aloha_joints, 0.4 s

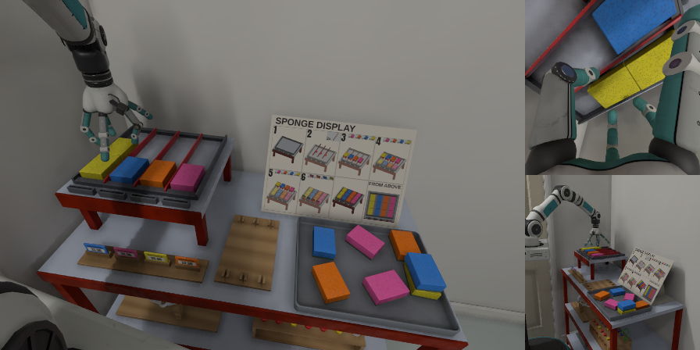R joints -37 45 76 0 59 -63, 579 387 220, 0 0 -100, -16 99 0, 72, tips 0 -44 147, 111 -36 131, 26 36 146, -26 36 147, -113 -36 129. Torso joints 759. Base. Camera 99 -156 596, 76 20 -62, 29 -96 5
[-0.638, 0.783, 1.330, 0.003, 1.024, -1.097, 0.46, 0.000, -0.044, 0.147, 0.111, -0.036, 0.131, 0.026, 0.036, 0.146, -0.026, 0.036, 0.147, -0.113, -0.036, 0.129, 0.759, 0.000, 0.000, 0.000]

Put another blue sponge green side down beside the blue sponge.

[-0.533, 0.658, 1.541, 0.002, 0.942, -1.208, 0.51, 0.000, -0.048, 0.147, 0.114, -0.037, 0.128, 0.028, 0.039, 0.146, -0.029, 0.038, 0.147, -0.113, -0.037, 0.128, 0.759, 0.000, 0.000, 0.000]
